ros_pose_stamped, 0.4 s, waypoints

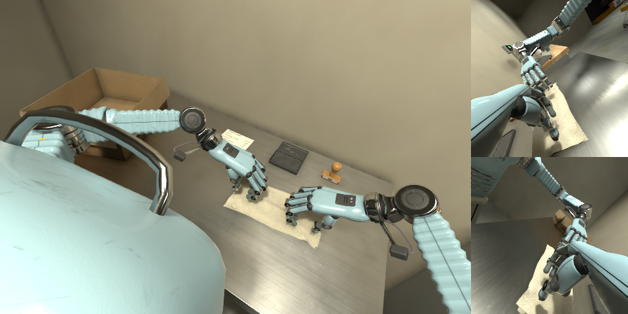R 520 -127 948, 0 3 -100, -10 99 3, 38, tips 17 62 128, 25 115 127, 6 117 127, -12 118 123, -28 120 107. L 520 64 950, 2 -3 -100, -14 99 -3, 29, tips 16 -66 126, 25 -112 127, 6 -111 127, -11 -109 123, -28 -112 107. Camera 135 -91 1462, 66 33 -68, 51 -85 9
right_pose: {position: {x: 0.5200, y: -0.1274, z: 0.9480}, orientation: {x: -0.051, y: 0.999, z: 0.016, w: 0.002}}
right_gripper: {position: 0.0379}
right_thumb: {thumb_x: 0.0166, thumb_y: 0.0615, thumb_z: 0.1281}
right_index: {index_x: 0.0246, index_y: 0.1152, index_z: 0.1274}
right_middle: {middle_x: 0.0062, middle_y: 0.1167, middle_z: 0.1274}
right_ring: {ring_x: -0.0115, ring_y: 0.1177, ring_z: 0.1226}
right_little: {little_x: -0.0280, little_y: 0.1202, little_z: 0.1066}
left_pose: {position: {x: 0.5199, y: 0.0642, z: 0.9504}, orientation: {x: -0.072, y: 0.997, z: -0.014, w: 0.009}}
left_gripper: {position: 0.0286}
left_thumb: {thumb_x: 0.0165, thumb_y: -0.0665, thumb_z: 0.1264}
left_index: {index_x: 0.0249, index_y: -0.1123, index_z: 0.1273}
left_middle: {middle_x: 0.0064, middle_y: -0.1108, middle_z: 0.1272}
left_ring: {ring_x: -0.0115, ring_y: -0.1088, ring_z: 0.1227}
left_little: {little_x: -0.0278, little_y: -0.1116, little_z: 0.1065}

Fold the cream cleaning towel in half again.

right_pose: {position: {x: 0.5160, y: -0.0832, z: 0.9521}, orientation: {x: -0.049, y: 0.999, z: 0.024, w: 0.001}}
right_gripper: {position: 0.0377}
right_thumb: {thumb_x: 0.0166, thumb_y: 0.0615, thumb_z: 0.1271}
right_index: {index_x: 0.0246, index_y: 0.1155, index_z: 0.1274}
right_middle: {middle_x: 0.0062, middle_y: 0.1164, middle_z: 0.1274}
right_ring: {ring_x: -0.0116, ring_y: 0.1174, ring_z: 0.1226}
right_little: {little_x: -0.0280, little_y: 0.1200, little_z: 0.1066}
left_pose: {position: {x: 0.5917, y: 0.0161, z: 0.9571}, orientation: {x: -0.076, y: 0.997, z: -0.021, w: 0.018}}
left_gripper: {position: 0.0376}
left_thumb: {thumb_x: 0.0165, thumb_y: -0.0619, thumb_z: 0.1271}
left_index: {index_x: 0.0249, index_y: -0.1162, index_z: 0.1273}
left_middle: {middle_x: 0.0064, middle_y: -0.1160, middle_z: 0.1272}
left_ring: {ring_x: -0.0114, ring_y: -0.1169, ring_z: 0.1226}
left_little: {little_x: -0.0278, little_y: -0.1195, little_z: 0.1064}
